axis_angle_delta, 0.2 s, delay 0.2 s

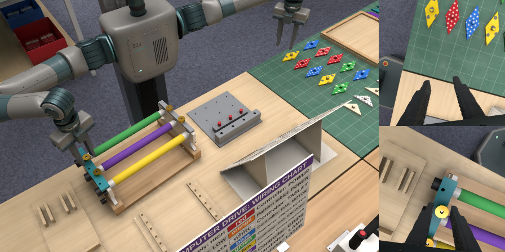R 485 -415 1025, 0 0 -100, -40 92 0, 34. L 397 498 1060, 0 0 -100, 87 50 0, 45. Base. Camera 1224 -378 1902, -58 28 -76, 49 87 -6

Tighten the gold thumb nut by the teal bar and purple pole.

right position: 0.0 0.0 -0.1; rotation: -0.23 0.97 -0.01 0.1; gripper: 0.0
left position: 0.0 0.0 0.0
base: 0.0 0.0 0.0
